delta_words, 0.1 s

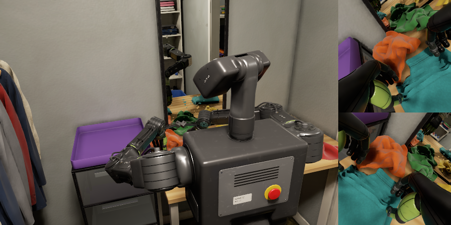R 75 716 1178, -8 99 -10, -32 7 95, 29, tips 15 25 124, 21 69 126, 4 69 125, -13 69 121, -28 72 109. L -67 715 1156, 11 99 -5, 12 -7 -99, 30, tips 15 -25 125, 21 -69 125, 4 -69 125, -13 -70 122, -28 -72 109. Base. Camera 1580, -2 40 92, 100 6 0

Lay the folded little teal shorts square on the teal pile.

R right 1 up 16 near 2 tipaway 0 open 2t500498500i500502500m500501500r500502500l500502500 L right 1 up 15 near 2 tipaway 0 open 1t500502500i500498500m500498500r500498500l500498500 B500500500
